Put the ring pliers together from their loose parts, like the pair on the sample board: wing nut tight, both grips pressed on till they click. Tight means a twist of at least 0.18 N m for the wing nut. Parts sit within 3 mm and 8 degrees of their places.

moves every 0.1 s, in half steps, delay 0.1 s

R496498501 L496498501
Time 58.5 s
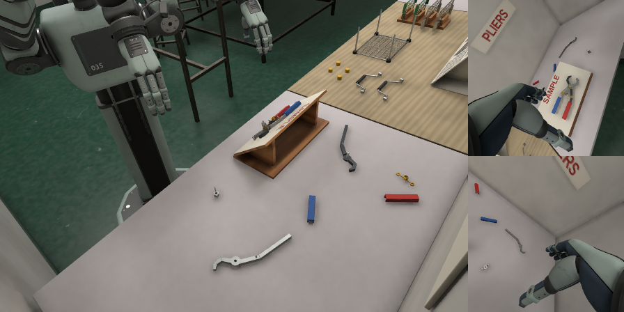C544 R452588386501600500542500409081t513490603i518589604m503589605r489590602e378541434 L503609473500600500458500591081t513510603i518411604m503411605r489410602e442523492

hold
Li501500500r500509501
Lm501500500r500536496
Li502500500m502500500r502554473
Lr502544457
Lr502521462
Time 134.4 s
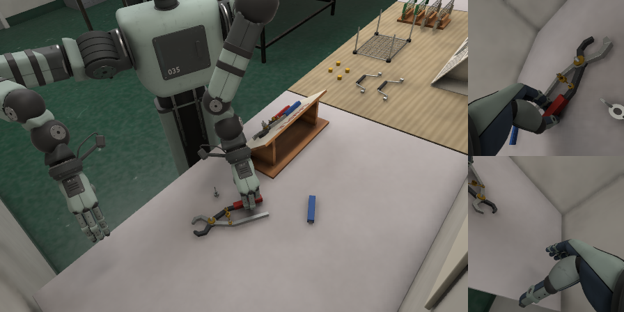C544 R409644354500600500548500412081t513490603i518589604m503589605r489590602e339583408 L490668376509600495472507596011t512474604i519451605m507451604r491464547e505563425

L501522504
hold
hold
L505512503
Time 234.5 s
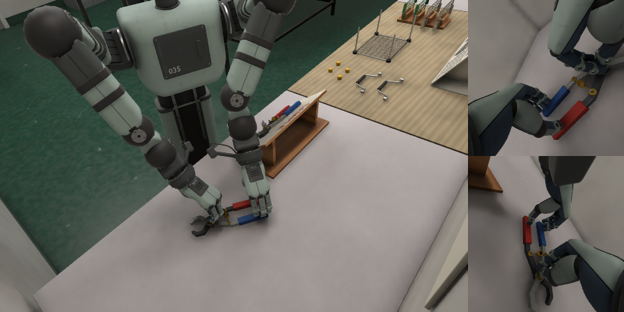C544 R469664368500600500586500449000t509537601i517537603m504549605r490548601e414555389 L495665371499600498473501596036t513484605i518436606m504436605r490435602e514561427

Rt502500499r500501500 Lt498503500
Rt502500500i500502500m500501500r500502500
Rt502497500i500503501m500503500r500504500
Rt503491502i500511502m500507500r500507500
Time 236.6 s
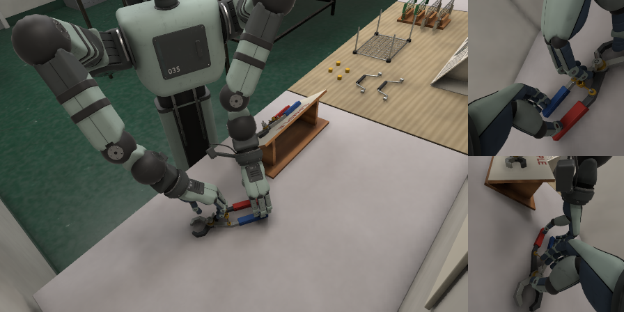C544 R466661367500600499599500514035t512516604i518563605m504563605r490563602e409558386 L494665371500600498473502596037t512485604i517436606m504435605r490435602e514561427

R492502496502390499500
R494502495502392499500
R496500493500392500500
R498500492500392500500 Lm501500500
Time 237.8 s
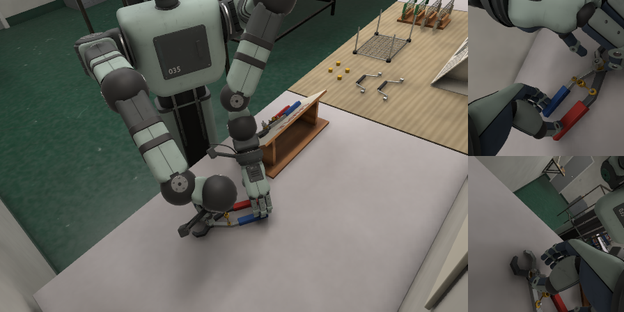C544 R465661363501600501448500586035t512516604i518563605m504563605r490563602e436585387 L495665371500600498473502596037t513485604i518436605m504436605r490435602e514561427

hold
L500512508
L500504508t497501501i500498501
L500498508502498499500
L500494506502496499500t500499500i500500501m500501500r500502500
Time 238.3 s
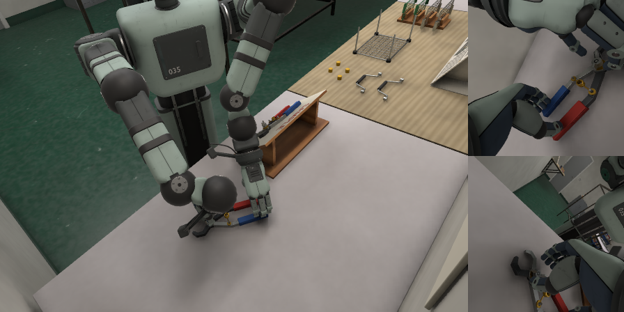C544 R465661363501600501449500586035t512516604i518563605m504563605r490563602e436585387 L495665371500600499473501596038t512486604i518435605m503436605r490435602e514561427

L497494503t502496499i500502499
Lt503490499i500506499m500503500r500502500
L496500501t502485497i500509498m500504499
L499504503t501500500i499500500m501500500
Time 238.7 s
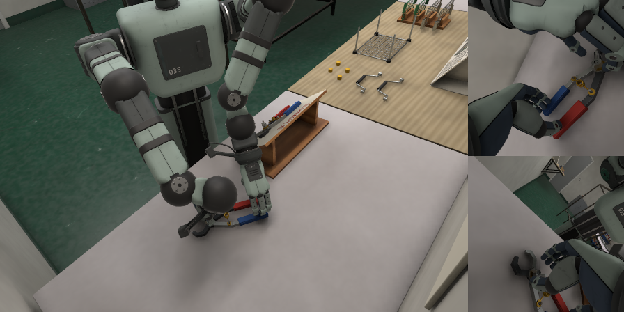C544 R465661363501600501449500586035t512516604i518563605m504563605r490563602e436585387 L494664371500600500471500596033t512482604i518437605m503438605r490437602e513560428

L499506503t500506501i500498501
L499508503i500497501m500498501
hold
L499508503t500503500i500497500m500499500r500499500
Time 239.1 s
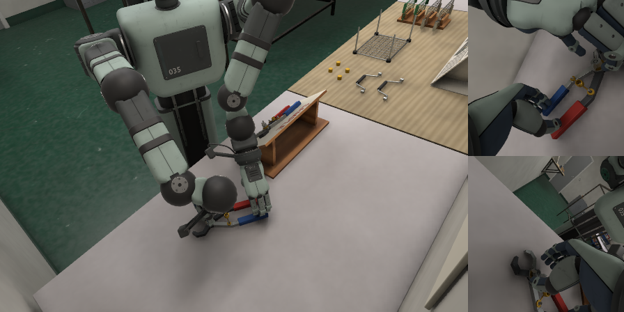C544 R465661363501600501449500586035t512516604i518563605m504563605r490563602e436585387 L494665371500600500471500596030t513482604i517440605m504438605r490437602e513561427

R499500503 Lt500505500i500494500m500497500r500498500
Lt500506500i500493501m500496500
Li501493501
Lt500505500r500499500
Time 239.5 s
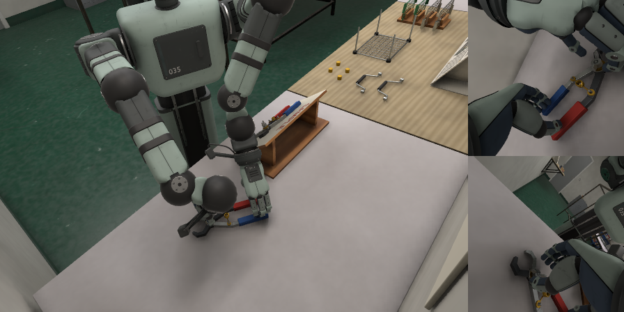C544 R465661363501600501449500586035t512516604i518563605m504563605r490563602e436585387 L494665371500600499471501596035t513484604i517438605m504436605r490436602e513561427

hold
Li501494500m500501500
L499512504t500499500
L499514504t500498500i500493500
L499518504t500497500i500494501
L499520504
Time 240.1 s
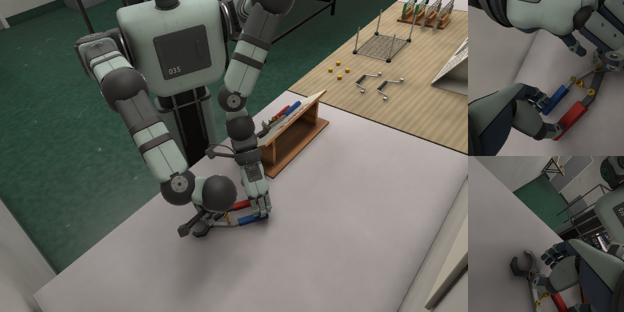C544 R465661363501600501449500586035t512516604i518563605m504563605r490563602e436585387 L494665371500600499471501596041t512489604i518435605m503435605r490435602e513561427

Lt501496500
Lm500501501
Lt501495501
hold
R499500498500498500500 L499522504t501494500i500495501
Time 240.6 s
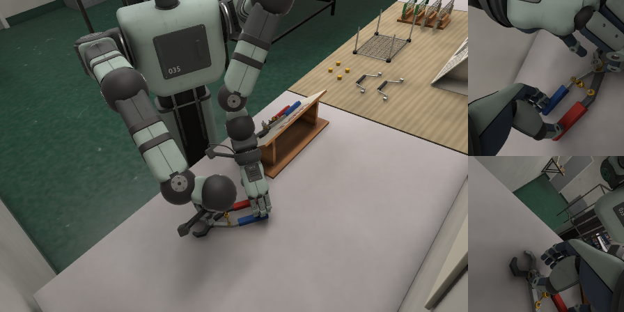C544 R465661363501600501449500586035t512516604i518563605m504563605r490563602e436585387 L494665371500600499471501596041t512489604i518435605m503435605r490435602e513562427

R499504496500490500500e508504504 Lt501494500
R500510494500482500500t500501500i500499500m500499500r500498500 Lt502493500
R502512493500482500500t500505500i500496500m500496500r500495500 Lt502492500
R501510496500486500500i500496500 Li500496501
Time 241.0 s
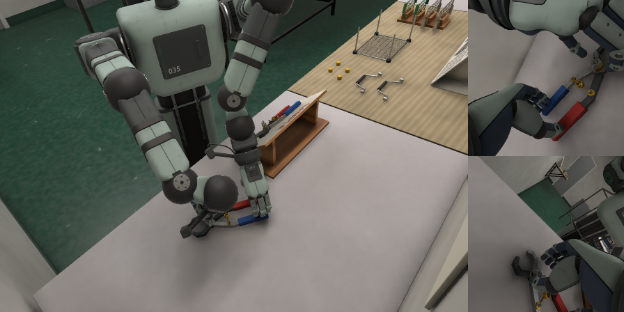C544 R464662363501600501443500582035t512516604i518563605m504563605r490563602e437586387 L494665371500600499471501596041t512488605i518435605m503435605r490435602e513562427

R499506498500494500500t500504500i500496500m500496500r500495500 Lt502492499
R500504500500504500500t500504500i500496500m500496500r500495500 Lt502491499
R500502500500516500500i500496500m500496500r500495500
R498500501500528500500t500504500i500496500m500496500r500495500
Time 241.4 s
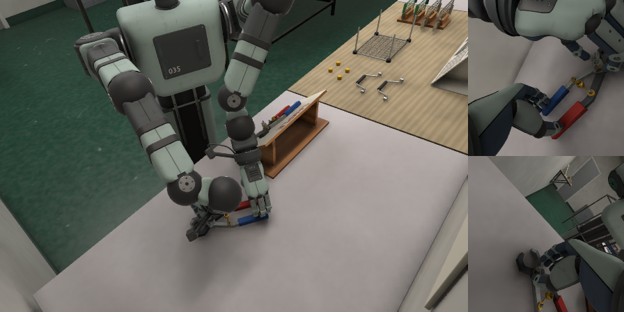C544 R465663362500600501440500580025t512521604i518558605m504558605r490557602e438588388 L494665371500600498471502596036t512484605i517436606m503436606r490435602e513562427

R497498503500548500500t500504500i500496500m500496500r500495500 L500522506m501499500
R497500505501568502500i500496500m500496500r500495500 Lt502497500i501495500
R498500507501588502500t500504500i500496500m500496500r500495500
R499500509500602500500t500504500i500496500m500496500r500499500 Lt502498500
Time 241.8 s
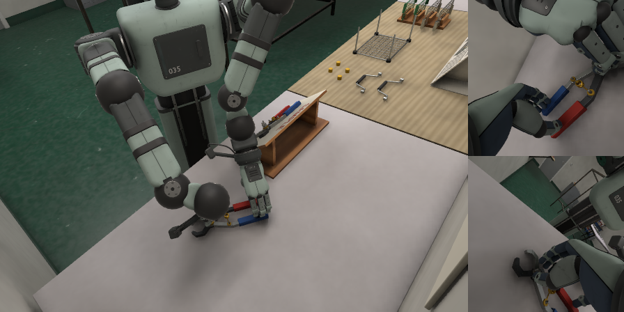C544 R464663363500600501470499595015t512525604i518553605m504553605r490552603e432585385 L494665371500600498471502596035t513483604i518435606m504436605r490435602e513562427

R501500510500608500500t500504500i500496500m500496500r500500499 Lt502499500
R503500510500610500500t500499500i500495500m500496500
R505500511500610500500i500495500m500496500 Lt501500500m499499500
R507500508501610502500i500495500m500501500
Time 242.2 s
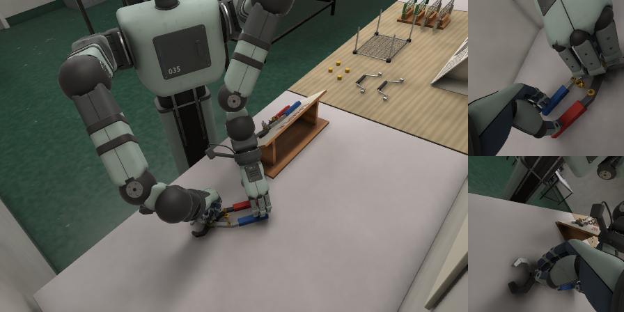C544 R465663365501600500546500589010t512526605i518549605m504549605r489552602e420573382 L494665371500600499471501596036t513484604i518435605m504436605r490435602e513562427

R508500506501610502500i500495500e447448510 Lt501500500
R508500506498608501500t502509498i500497499m500498499e455456512 Lt501501500
R510500505498608501500t503520494i499493496m500494498r500498499e471462513
R511500503498606501500t505529488i499488493m500491496r500496499 Li500496501
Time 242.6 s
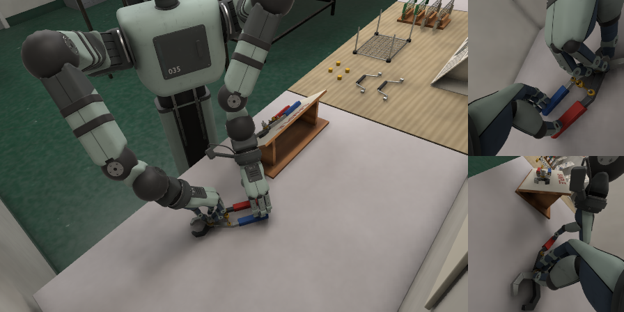C544 R466663366500600500596500527008t511525605i518543605m504549605r489552602e409562384 L494665371500600498471502596036t513484604i518435605m503436605r490435602e513562427

R511500501498596501500t505527488m500490496 Lt501502501
R508500500498576501500t503518492i500492496m500492497r500499500
R506500500500544500500t501505498i500497498m501497499r500501500 Lt502502501
R502500499500516500500t500498500i500499500m501500500r500502500
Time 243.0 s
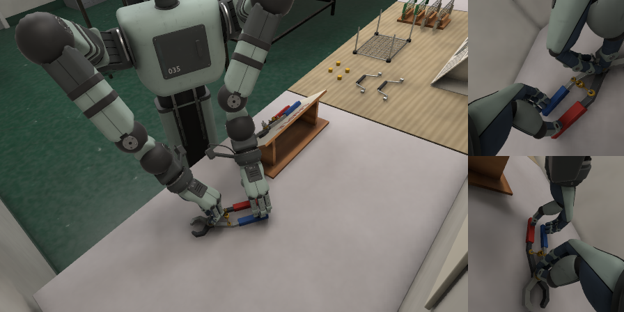C544 R468663366500600499591499459000t511532603i517541604m503548605r489549601e410556388 L494665371500600498471502596036t512484604i518436605m503435605r490435602e513562427

Rt501498500i499501500m501501500r500503500 Lt502503501i500495500
Rt501498500m500502500
Ri500501500m500502500r500503500
Rt500496500i500503500m500504500r500504500 Lm500501500
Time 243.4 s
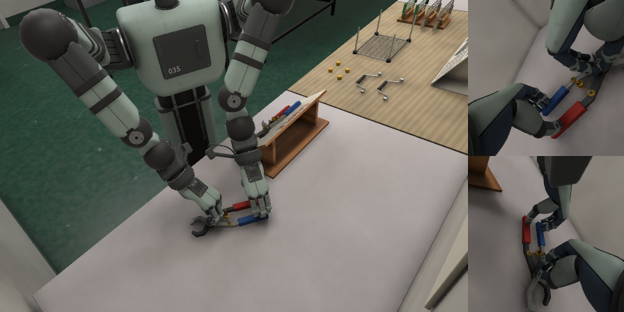C544 R469663367500600499588499452004t511529603i517542604m504549605r489551601e412555388 L494665371500600499471501596037t513484604i518436605m503435605r490435602e513562427

Rt500493501i500511501m500507500r500507501 Lt502504501
Rt501489501i500516501m500510500r500510501 Lt502505501
Rt501489501i500516501m500510500r500510501 Li500495501
hold
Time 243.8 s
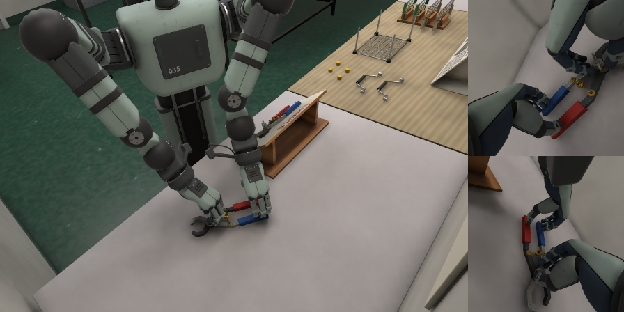C544 R469663366500600499588499452019t512522604i517552605m504556605r489559602e412555388 L494665371500600499471501596037t512484605i518436605m503435605r490435602e513562427

Rt500497500i500506500r500502500 Lt502505500
Lt502506500
Rr500499500
hold
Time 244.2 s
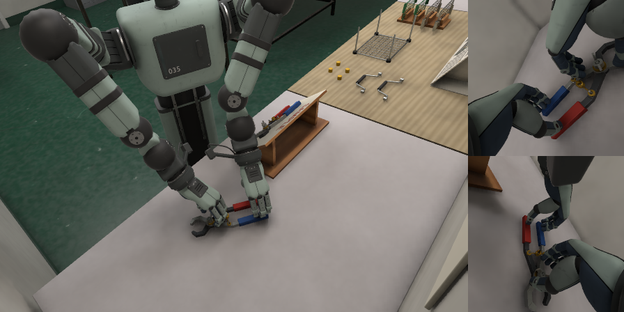C544 R469663366500600499588499453034t512516604i518563605m504563605r489564602e412555388 L494665370500600499471501596037t512485604i518436605m503436605r490435602e513562427

R501498502
R501494502
R500490500500492500500 Li500494500
R500488500500480500500
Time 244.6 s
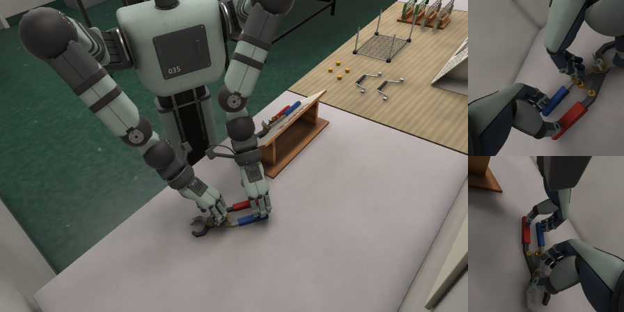C544 R469662367500600499588499453035t512516604i518563605m504563605r489564602e412555389 L494665370500600498471502596037t513486604i518436605m503436605r490435602e513562427

R496492501500456500500
R494496502502430499500 Lt502506501
R492498500502408499500 Li501494501
R491498499502396499500
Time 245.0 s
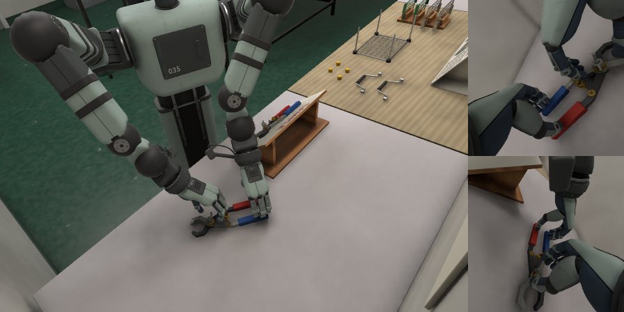C544 R468661367501600500600499491035t512516604i517563605m504563605r489564602e408556387 L494665370500600499471501596038t513486604i518436605m503435605r490435602e513562427

R492500496500390500500
R492502496500388500500 Lm500500501
R492500496502388499500
R494500494502390499500
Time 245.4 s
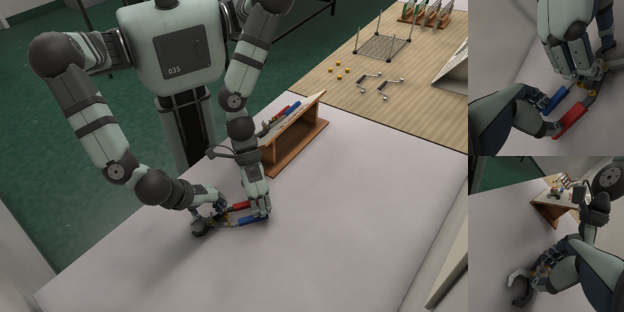C544 R466661366501600499575500567035t512516604i517563605m504563605r489564602e413564384 L494665370500600499471501596038t513486605i518436605m503436605r490435602e513562427

R495500491500390500500 Li500493501
R497502490500390500500 Lm501499501
R500500492501388502500 Lm501499500
R501500491501392502500
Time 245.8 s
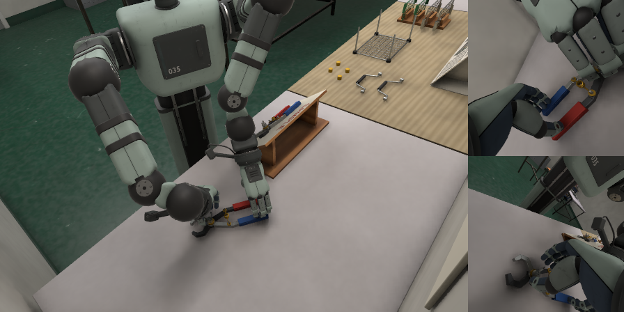C544 R464661364501600500501500600035t512516604i517563605m504563605r489564602e425577383 L494665370500600498471502596039t513487605i518435606m503436606r490435602e513561427

R502500493500408500500 Lm500499500
R503500495500428500500 Lt501505500
R501500496500460500500
R499500498500486500500
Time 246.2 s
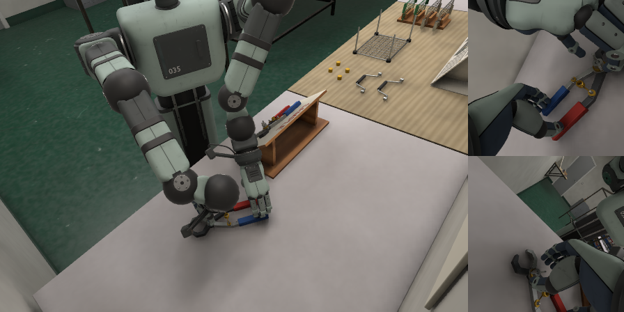C544 R465660362500600501442500581035t512516604i517563605m504563605r489564602e437586387 L494665371500600498471502596039t513487605i518435606m504435605r490435602e513561427

Li500494500
Lt500503501
R500502500500500500500 Lt500502501
R500502500500492500500e510502505 Lm499501500
R500500500500480500500 Lt500502500i500495500
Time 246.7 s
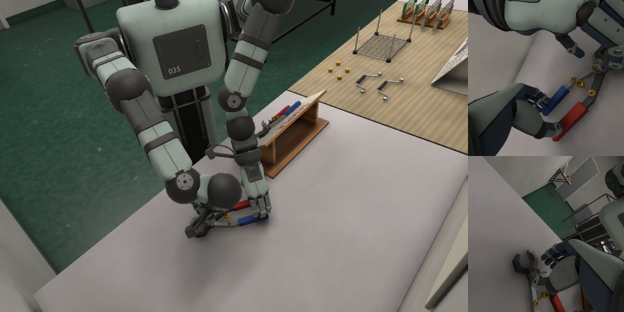C544 R465661362501600501440500580035t512516604i517563605m504563605r489564602e438587387 L494665371500600498471501596041t513488605i518435605m504435605r490435602e513562427

R501498497500464500500
R503500495500450500500 Lt500501500m500501500
R503502495500450500500
R501500497500458500500
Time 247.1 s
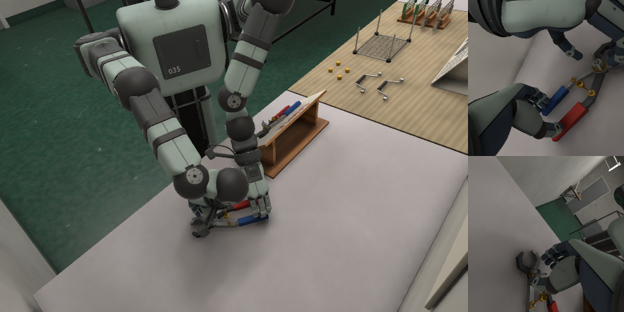C544 R465661361500600501422500562035t512516604i517563605m504563605r489564602e442587390 L494665370500600499471501596040t513488605i517435605m503435605r490435602e513562427

R499500498500470500500 Li500496500
R499500498500482500500 Lt500500501
Lt500499500
R500500500500498500500 Li500497501
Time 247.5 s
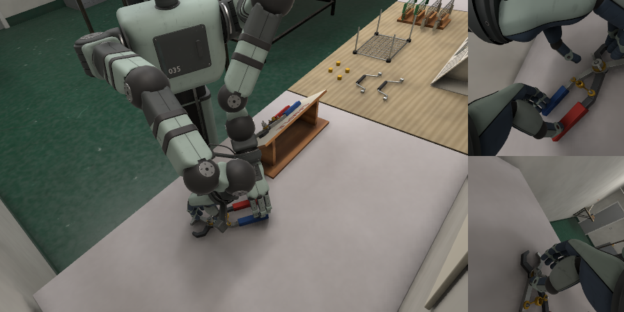C544 R466661361500600501409500542035t512516604i517563605m504563605r489564602e445588393 L494665371500600499471501596041t513488605i517434605m503435605r490435602e513562427

Li500498501
Li500499501m501501500
Lt500498500
R498506501
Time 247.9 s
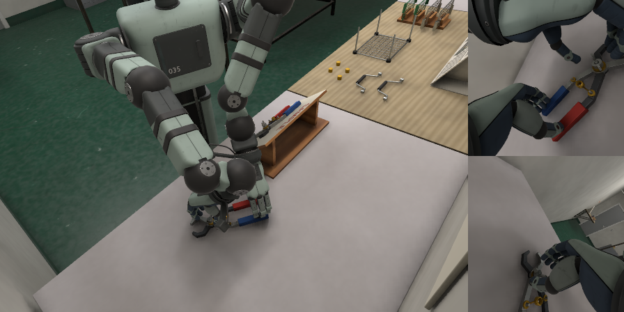C544 R466661361500600501409500541035t512516604i517563605m504563605r489564602e445588393 L494665371500600498471501596041t513488605i517433605m503435605r490435602e513562427

R498510501t500502500i500499500m500498500r500498500 Li501500500
R500512500t500505500i500496500m500495500r500495500 Lt500497500m499500500
R500510500r500495500 Li501501500
R498508501500504500500t500505500i500496500m500495500r500495500
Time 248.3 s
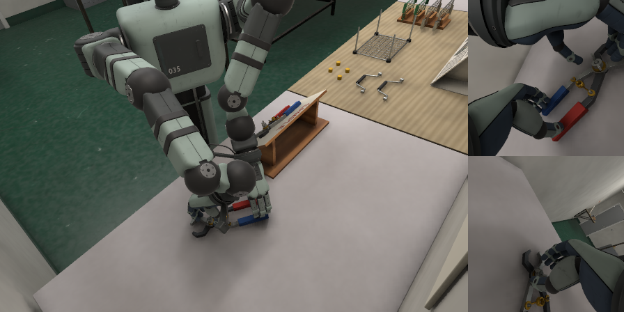C544 R466662361500600501409500541031t512517604i517562605m504561605r489562602e445590393 L494665371500600498471501596041t513487604i518433605m504436605r490435602e513562427

R498504501500508500500t500504500i500496500m500495500r500495500 Li500502500m500499500
R498500501500516500500t500504500m500495500r500494500 Lt499496500
R497500503500528500500t500504500i500496500m500495500r500494500 Li500503500
R495500504500548500500t500504500i500496500m500495500r500494500
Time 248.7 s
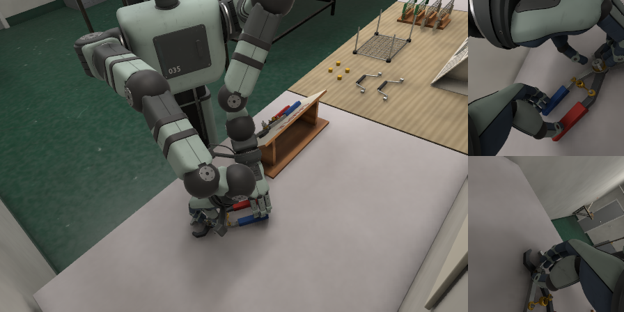C544 R466663361500600501412500547020t512523604i517557605m504554605r489555602e445590392 L494665371500600499471501596041t513487604i518433605m503436605r490435602e513562427

R495500504500570500500t500504500m500495500r500494500 Li500504501m500499501
R494500506501590502500t500504500i500496500m500495500r500499500 Lt499495500
R494500508501604502500t500505500i500496500m500499500 Li500505501
R497500509498610501500t500500499
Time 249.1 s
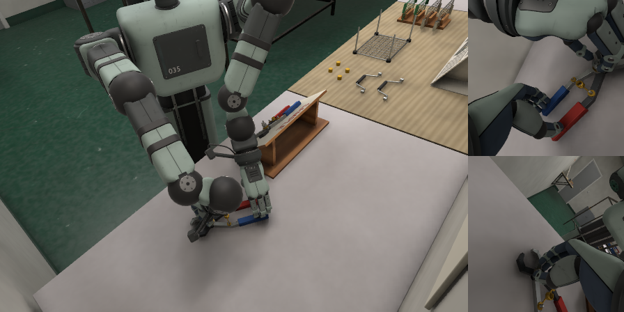C544 R464663362500600501445499583012t512526605i517553605m504549606r489551603e437588387 L494665370500600498471502596040t512487605i518434606m503435605r490435602e513562427

R499500511498610501500t500500499i500496500m500501499 Lt500496500i500505500
R502500512500612500500i500496500 Li500504499
R504500511500612500500i500496500
R505500511500612500500t501500500i500496500
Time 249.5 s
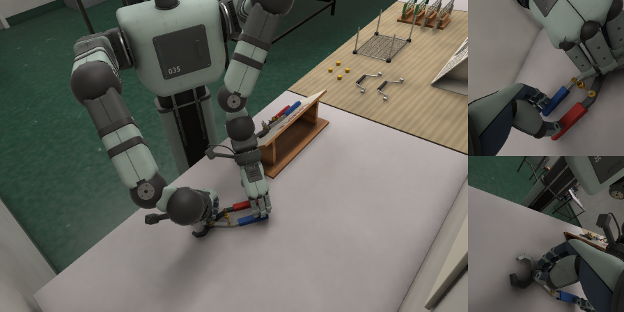C544 R464663364500600500523500597011t512526604i517548605m504550605r489552603e424577382 L494665370500600498471502596038t512485605i517435606m503435606r490435602e513562427

R507500508500612500500i500496500 Lm501500500
R509500508500610500500t501501500i500498500r500498499e444450509 Lt501497500i500505500
R511500507498610501500t502512497i500495498m500497499r500497499e453458510
R511500503498612501500t503523492i499490495m500494498r501496498
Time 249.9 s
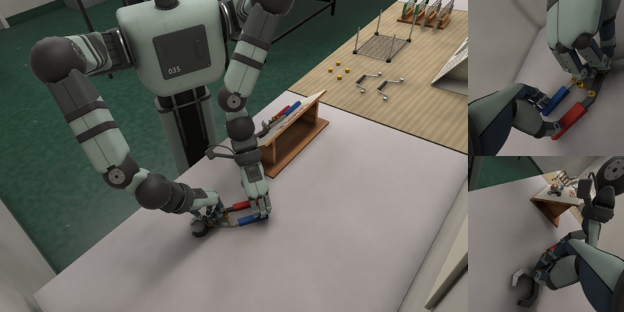C544 R466663366501600500588499548009t512525604i517544605m504550605r489552603e411564384 L494665370500600499471501596038t512485605i518435605m504435605r490435602e513562427

R511498503498610501500t504528487i499487493m500492497r501495498 Li501505499
R511498501498596501500t503524489m500492496 Lt501498500
R510498499500578500500t502518492i500490495m500493497r500498500 Lm499500500
R506498498500544500500t501505498i500496498m500498499r500501500 Li500502500
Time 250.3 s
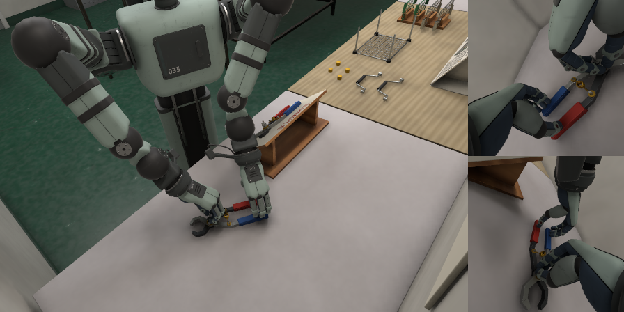C544 R468663367500600499596500471000t512532603i517542604m503549604r490548601e409557387 L494665370500600499471501596036t512485604i518438605m504435605r490435602e513562427

R504498499500516500500t500499500i499500500m500501500r500502500 Lt502499500
R501498497t500497501i499503501m501501500r500503500 Li499499500
Rt500497501i500503501m500502501 Lt502500500i499498500
Rt500497500i500502500m500502500r500502500
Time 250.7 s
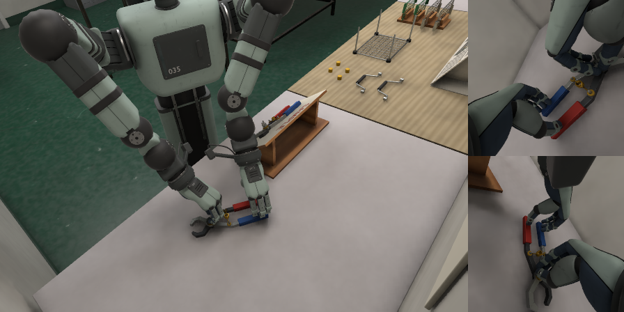C544 R469663367500600500588500452001t512531603i518541604m503549604r490549601e411556388 L494665371500600499471501596035t512484604i518439605m503435605r490435602e513562427

Rt500496500i499504500m500504500r500504500 Lt502501501i500497501
Rt500492500i499511500m500507500r500507501
Rt501488501i500520500m500510500r500510501 Lt502502501i500496501
Rt501488501i500519500m500510500r500510501 Li500495501
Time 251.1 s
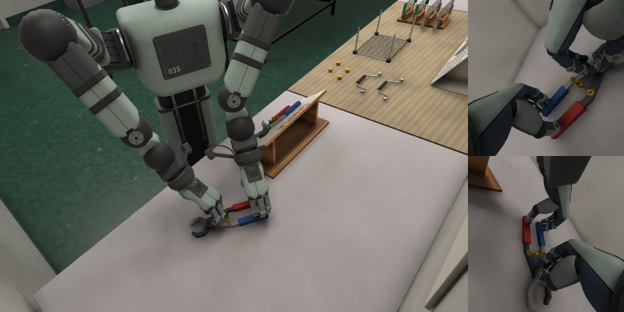C544 R469663366500600500588500452015t512525603i517549604m503555605r490555602e411556388 L494665371500600499471501596035t512484604i518439605m503435605r490435602e513562427

Rt500492501i500511501 Lm500501501
Rt500497500i500503501 Lt502503501i500494501
Rt500499500 Li500493501
R500498500 Li500493501
R500494500500498500500 Lt502504500i500493500
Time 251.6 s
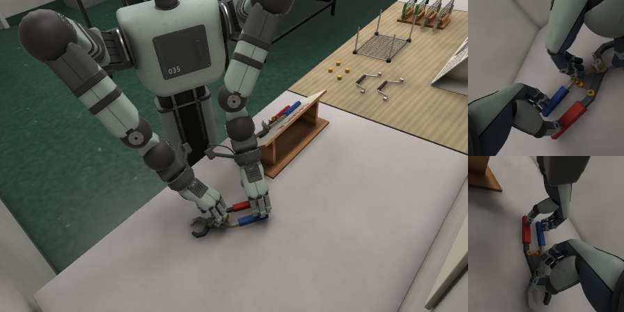C544 R468663366500600500588500453035t513516604i517563605m503564605r490564602e411556388 L494665370500600499471501596035t512484605i518438605m503435605r490435602e513562427

R500490500500492500500 Li500492500
R501488502500480500500
R497492503500458500500 Lt502504500
R494496502500434500500 Lt502504501
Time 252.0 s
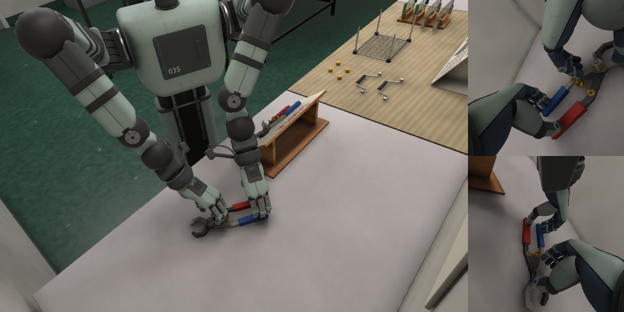C544 R468661366500600500591500459035t512515604i517563605m503564605r490564602e410555388 L494665370500600498471501596037t513485604i518435605m504436605r490435602e513562427

R494498500502414499500
R492500500502400499500 Li500496501m499500501
R491500499500396500500 Lt502505501
R492500496500394500500 Li500498501
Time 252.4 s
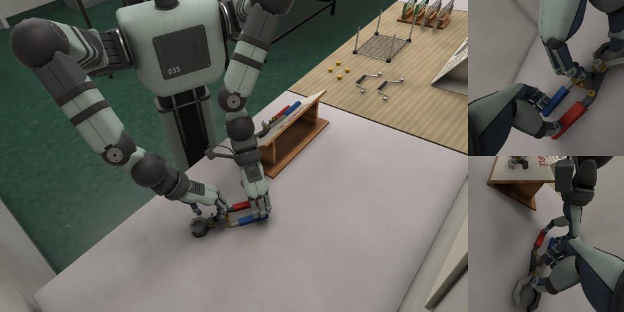C544 R467661366501600500598500518035t512515604i517563605m503564605r490564602e408559386 L494665370500600499471501596038t513485604i517433605m503436605r490435602e513562427

R494500495502394499500 Li500499500
R494500495502394499500
R496500493500394500500 Lm500499500
R498500492500396500500 Lt502505500i501500500m500498500
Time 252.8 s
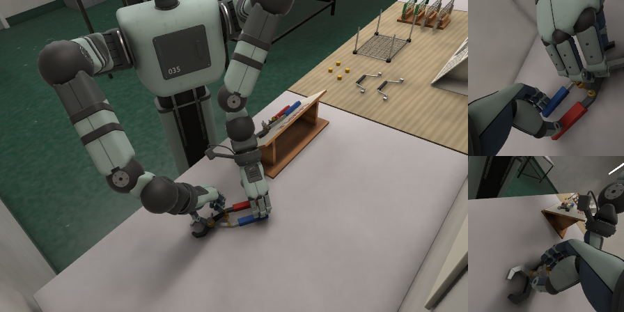C544 R465661365501600500557499582035t512515604i517563605m503564605r490564602e417569383 L494665370500600498471502596038t512486605i517433606m503436605r490435602e513562427

R498500492500396500500
R500500492500394500500
R502500493501396502500 Li500501500
R504502492501398502500e561538527 Lt502505501
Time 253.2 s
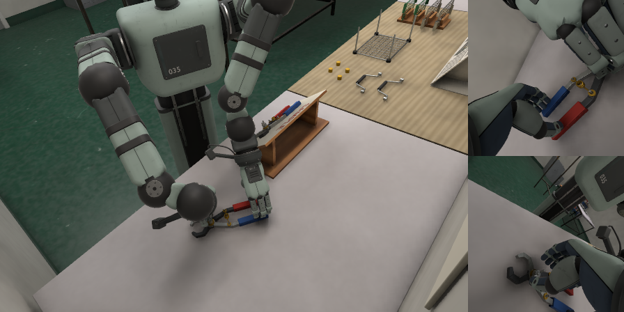C544 R464660363501600500481500598035t512515604i517563605m503564605r490564602e430581384 L494665370500600498471502596039t513486604i518433605m503436605r490435602e513562427

R505500494500412500500 Li500502501
R505500496500432500500 Lm500498501
R502500499500462500500
Li499503500m500498500
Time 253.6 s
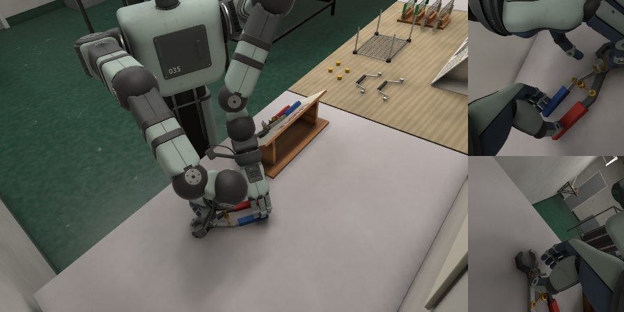C544 R466661361500600501425499567035t512515604i517563605m503564605r490564602e441587390 L494665370500600498471502596039t513486605i518434606m503435605r490435602e513562427

Lt501505501
hold
Lt501504500m500501500
L499516509i500503499
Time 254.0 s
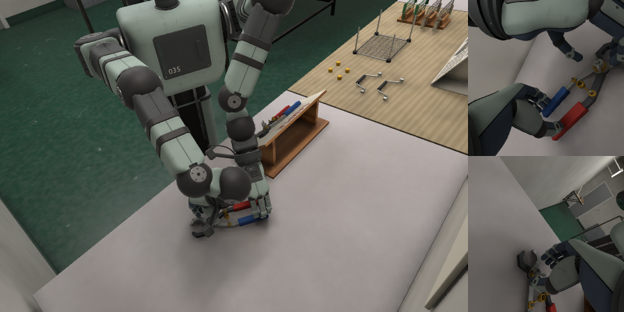C544 R466661361500600501422499562035t512515604i517563605m503564605r490564602e442587390 L494665370500600498471502596040t513486605i518434606m503434605r490435602e513561427

L499508509
L499500509504502499500i500504499
L500492506502506499500t499500500i500503500m500502500r500502500
L499492504500514500500i500500501m500501500
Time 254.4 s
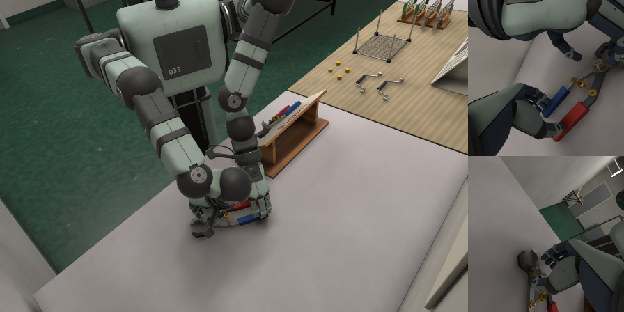C544 R466661361500600501422499563035t512515604i517563605m503564605r490564602e442587390 L494665370500600500472500596042t514489605i518436605m503435605r490435602e513561427

L501492504500524500500t499490499i500503500m500502499
L501496504501530502500t501479496i500509498m500505498
L501500504501530502500t500498500i500500499m500501500
L501504502500526500500t500504501i500497501
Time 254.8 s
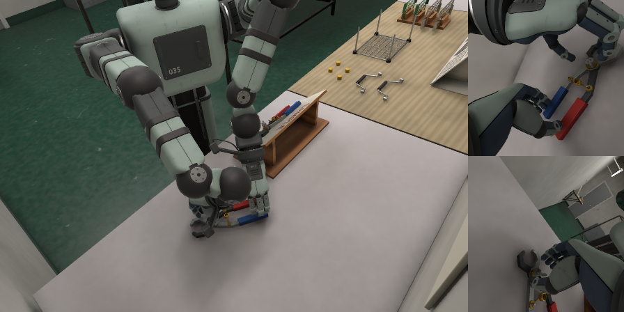C544 R466661361500600501422499563035t512515604i517563605m503564605r490564602e442586390 L494664371500600500487500599029t513480604i518441605m503438604r490437602e517559429

L499506503500520500500
L499508503
L499510503
Li500499500
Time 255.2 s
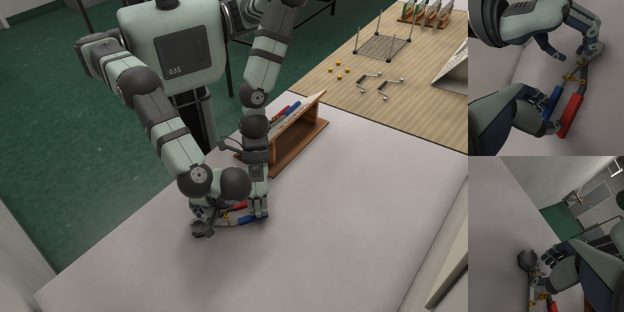C544 R466661361500600501422499563035t512515604i517563605m503564605r490564602e442586390 L495665371500600500501500600034t513484605i518438606m503437605r490437602e520560430

L499508503t500501500i500497500m500499500r500499500
Lt500503500i500495500m500497500r500497500
Li500494500
Lt500503500i500493500
hold
